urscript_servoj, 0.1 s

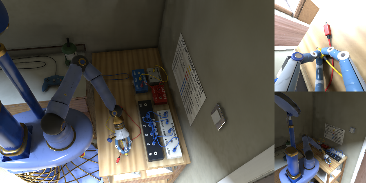R joints -69 72 -57 131 -137 -17 67, 406 -86 802, 14 -70 -70, -14 69 -71, 5, tips 0 -6 143, 13 4 146, -11 4 146. Torso joints 527. Base. Camera 350 -536 2098, 12 55 -83, 99 -15 4
servoj([-1.2013, 1.2611, -1.0035, 2.2822, -2.3958, -0.3011, 1.1750])
rq_move(246)
set_thumb([0.000, -0.006, 0.143])
set_index([0.013, 0.004, 0.146])
set_middle([-0.011, 0.004, 0.146])
set_torso([0.527])
set_base([0.000, 0.000, 0.0000])

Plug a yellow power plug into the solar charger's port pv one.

servoj([-1.2282, 1.2320, -1.0554, 2.3007, -2.4155, -0.3307, 1.1561])
rq_move(250)
set_thumb([0.000, 0.004, 0.137])
set_index([-0.009, -0.005, 0.132])
set_middle([0.011, -0.006, 0.131])
set_base([0.000, 0.000, 0.0001])
